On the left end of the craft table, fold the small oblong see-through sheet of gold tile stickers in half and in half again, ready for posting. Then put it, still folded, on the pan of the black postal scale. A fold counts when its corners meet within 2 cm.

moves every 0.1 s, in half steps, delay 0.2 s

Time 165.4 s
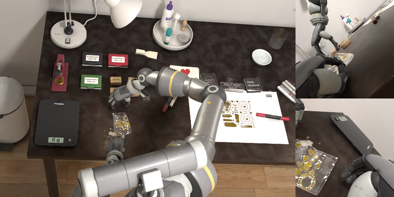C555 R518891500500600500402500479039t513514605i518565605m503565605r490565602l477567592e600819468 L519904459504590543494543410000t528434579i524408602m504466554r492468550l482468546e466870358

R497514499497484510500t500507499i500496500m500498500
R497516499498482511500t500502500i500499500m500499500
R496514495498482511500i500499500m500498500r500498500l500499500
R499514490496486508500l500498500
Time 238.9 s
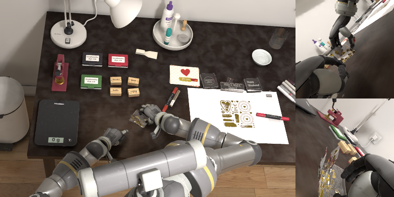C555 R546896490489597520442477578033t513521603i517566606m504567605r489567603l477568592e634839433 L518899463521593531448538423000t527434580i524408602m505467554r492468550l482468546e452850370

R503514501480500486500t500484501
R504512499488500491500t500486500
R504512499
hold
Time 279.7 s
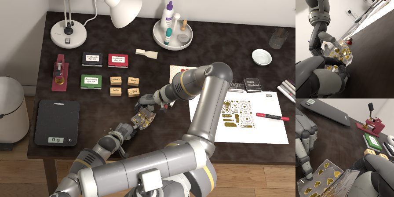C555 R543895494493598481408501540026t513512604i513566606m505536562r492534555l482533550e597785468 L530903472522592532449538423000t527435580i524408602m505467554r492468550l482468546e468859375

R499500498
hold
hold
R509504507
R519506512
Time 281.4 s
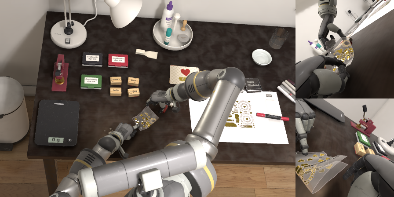C555 R556890500489599495405491531026t513512604i513566606m505536562r492534555l482533550e608784463 L530903472522592532449538423000t527435580i524408602m505467554r492468550l482468546e468859375

R504466486503466503500
R502472487501464502500
R502482489498464501500
R503490490498464501500
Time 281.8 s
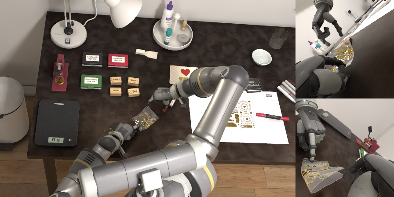C555 R556882497486599496401486506026t513512605i513566606m505536562r492534555l482533550e605778462 L530903472522592532449538423000t527435580i524408602m505467554r492468550l482468546e468859375

R501494491500464500500
R501496491500464500500
R501496491500464500500
R501498491500464500500
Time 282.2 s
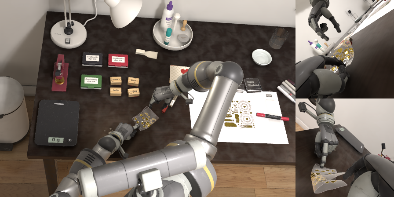C555 R557880495488599492403486479026t513512605i513566606m505536562r492534555l482533550e600778464 L530903472522592532449538423000t527435580i524408602m505467554r492468550l482468546e468859375

R500498489498464501500
R501498491497468499500 Li499504501
R501500496499480498500e479498505
hold
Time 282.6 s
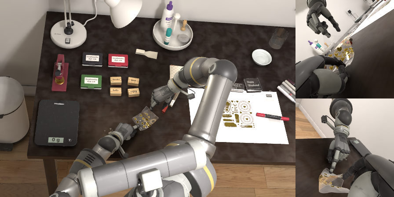C555 R557880492490599488411486456026t513512605i513566606m505536562r492534555l482533550e595779466 L530903472522592532449538423000t527435580i524408602m505467554r492468550l482468546e468859375

hold
hold
hold
hold
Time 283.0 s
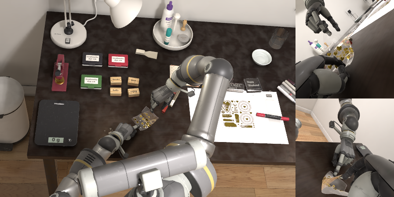C555 R557880492491599488414487451026t513512605i513566606m505536562r492534555l482533550e594779467 L530903472522592532449538423000t527435580i524408602m505467554r492468550l482468546e468859375

hold
R499500503
hold
R500500500 Li500504502
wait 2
Rt500497500i500504500m500500503r500500501
Rt500490501i502511501m499504519r499498511l501499505
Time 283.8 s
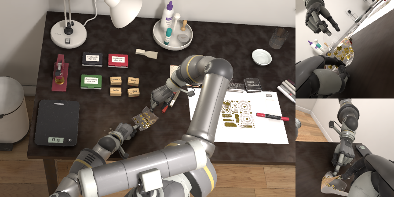C555 R557880492491599488414487451026t513512605i513566606m505536562r492534555l482533550e594779467 L530903472522592532449538423000t527435580i524407602m505467554r492468550l482468546e468859375

Rt500483500i504518500m498524537r498509533l501500522
Rt500481499i505517499m498544537r497540545l497521538
Rt500487498i503511498m499544522r498554533l493549532
Rr500541513l494552513
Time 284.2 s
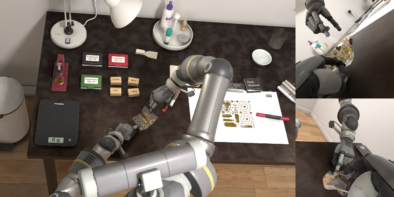C555 R557880492491599488414487451070t513493604i517586605m503567604r489555599l481541583e594779467 L530903472522592532449538423000t527435580i524407602m505467554r492468550l482468546e468859375

Rm500515500r501519500l497531498
Rr500510498l500513494
Rt500499500l500506497 Li499505501
hold
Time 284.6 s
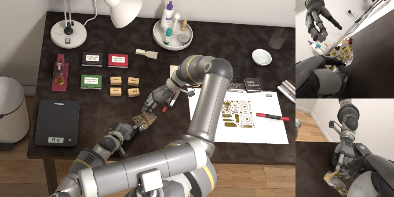C555 R557880492491599488414487451080t513490603i517589604m503589606r490588602l477585588e594779467 L530903472522592532449538423000t527435580i524408602m505467554r492468550l482468546e468859375

R501500502r500501500
R504496505
R510492511 Li499505502
R515488514
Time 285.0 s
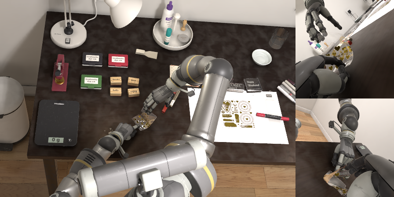C555 R558879493491599488414487451080t513489603i517589604m503589605r489590602l476588586e594778467 L530903472522592532449538423000t527435580i524408601m505467554r492468550l482468546e468859375

R515484514
R515480512
R512476511
R506472506
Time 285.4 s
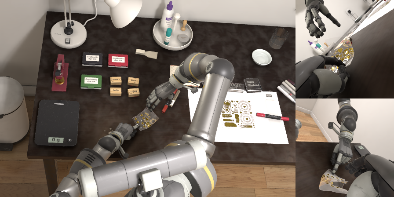C555 R561876495491599488414486451080t513489603i517589604m503589605r489590602l476588586e595777466 L530903472522592532449538423000t527435580i524408602m505467554r492468550l482468546e468859375

R501472504
R500482500 Li500505502
hold
hold
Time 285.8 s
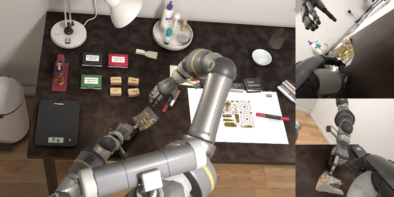C555 R562870496491599488414486451080t513489603i517589604m503589605r489590602l476588586e595774464 L530903472522592532449538423000t527435580i524408602m505467554r492468550l482468546e468859375

hold
R492504494499500498500t500503501i500498501m500497500r500497500l500498501
R485506486499500496500t500506502i500495502m500499500r500495500l500496502
R481510483502500493500t500502501i500497501r500499500l500499500
R480514486504500492500t500503501i500496501m500497500r500498500l500499501
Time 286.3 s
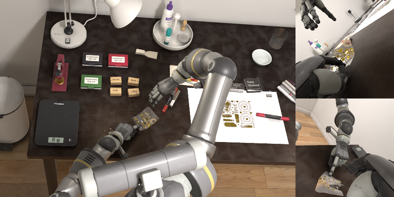C555 R560871495493599487414487451080t513492604i517587605m503588605r490587602l476586587e594773465 L530903472522592532449538423000t527435580i524408602m505467554r492468550l482468546e468859375

R481516488504500492500t500504500i500497500m500496500r500496500
R481518488504500492500t500504500i500497500m500496500r500495500l500496502
R483520489504500494500t500503500i500497500m500496500r500495500l500498501
R486522490502500495500t500503500i500497500m500496500r500495500l500497502
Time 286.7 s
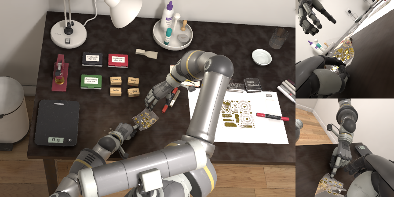C555 R557874492498599490413493451075t513496605i517582606m503585605r490584602l476585587e591771465 L530903472522592532449538423000t527435580i524408602m505467554r492468550l482468546e468859375

R488524491503500497500t500504500i500497500m500496500r500495500l501495502e481504507
R491526493503500497500i500497500m500495500r500495500l501493503e484510510
R494528496502500495500t500504500i500497500m500495500r500495500l500497501
R499530498t500504500m500495500r500495500l500497501
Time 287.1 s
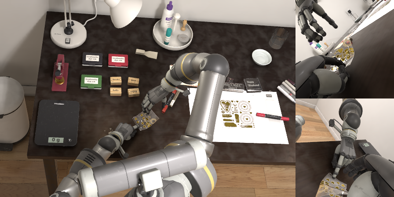C555 R554879490502600493413498451065t513501605i517578606m503579605r490577602l477577591e587773466 L530903472522592532449538423000t527435580i524408602m505467554r492468550l482468546e468859375

R501530502t500504500i500497500m500495500r500496500l500497500
R503530503t500504500i500496500m500495500r500496500l500497500
R503526503t500504500i500493500m500495500r500496500l499498499
R505524502502500499500t500504500i500496500m500495500r500496500
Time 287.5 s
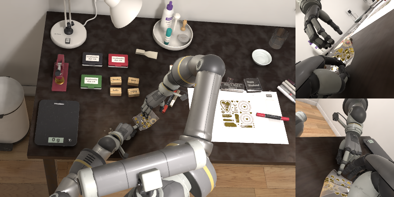C555 R554885489504600493413500451057t513505605i517575606m503574605r490572602l478572593e586777469 L530903472522592532449538423000t527435580i524408602m505467554r492468550l482468546e468859375

R503522503501500497500t500504500i501497500m500495500r500496500
R503522503501500497500t500504500i501497500m500495500r500496500l500498499 Li499505501
R503520503503500497500t500504500i500496500m500495500r500496500l500495500
R505520502502500495500t500504500i500496500m500495500r500496500l500494500
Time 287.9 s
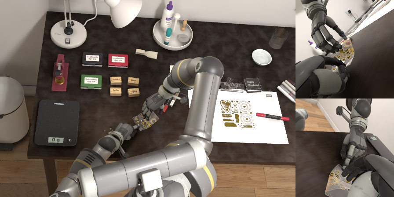C555 R555891490505600494413501451045t513510605i518569606m503567606r490566602l477570591e586781470 L530903472522592532449538423000t527435580i524408602m505467554r492468550l482468546e468859375

R503518501502500495500t500504500i500495500m500495500r500496500l500495500
R503516501504500492500t500504500i500494500m500495500r500495500l500496500
R503512503506500492500t500504500i500494500m500496500l500496500
R503512503506500492500t500505500i500493500m500495500r500496500l500496500
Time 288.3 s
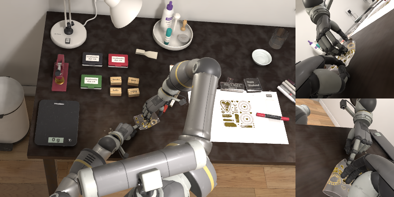C555 R556895490508600496413505451036t513514605i518564606m503562606r490562602l477563591e584783471 L530903472522592532449538423000t527435580i524408601m505467554r492468550l482468546e468859375

R505510502504500492500t500505500r500497500l500497500 Li500505502
R504508501504500492500t500505500
R504508501t500505499i500494499m500498499r500496500l500496500
R505510502501500497500t500509498i500491498m500496499r500493500l500493500
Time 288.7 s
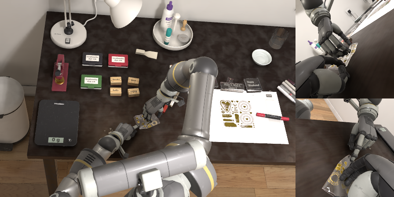C555 R556896491515599500414513451026t513519605i518559606m503557606r490557602l477559592e581782471 L530903472521592532449538423000t527435580i524407601m505467554r492468550l482468546e468859375

R505510502t500512497i500490498m500496499r500493500l500493500 Li499506503
Rt500508498
Rt500503499i499494499r500497500l501497500
Rt500499500r500498500
